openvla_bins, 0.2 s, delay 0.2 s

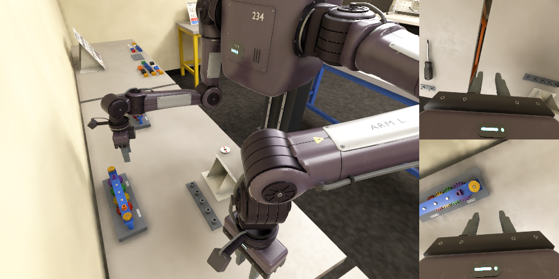R -312 56 894, -1 80 60, -22 -59 78, 45. L 76 256 474, -1 80 60, -60 -48 63, 28. Base. Camera 699, 0 -80 -60

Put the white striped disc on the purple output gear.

156 116 144 128 143 140 105 128 128 128 128 128 128 65 128 128 128
